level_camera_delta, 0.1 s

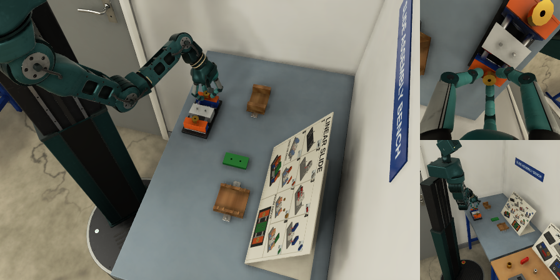R -81 1055 882, -1 100 0, -96 -1 28, 29, tips 0 -23 152, 19 11 152, -20 12 152. Base. Camera 1128, -5 84 54, 100 6 0

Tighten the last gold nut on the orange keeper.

R500500500501442499503t500499500i502501500m500500500 B500500500
